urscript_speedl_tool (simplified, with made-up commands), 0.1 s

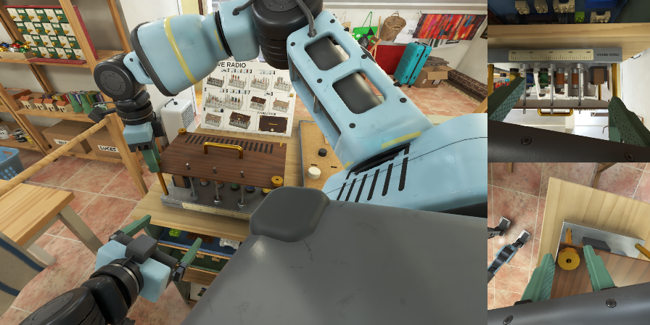R -226 330 398, 1 100 0, -25 0 97, 39. L -151 381 228, 21 45 87, -92 -20 33, 110. Base. Head -55 40. Camera 1336, 0 64 77, 100 0 0

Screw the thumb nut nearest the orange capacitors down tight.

right: speedl(in_tool([-0.001, 0.009, -0.002, 0.04, 0.00, 0.34]), a=5)
right: rq_move(164)
left: speedl(in_tool([0.000, 0.000, 0.000, 0.00, 0.00, 0.00]), a=5)
left: rq_move(0)
set_base([0.000, 0.000, 0.00])
set_head([0.00, 0.00])
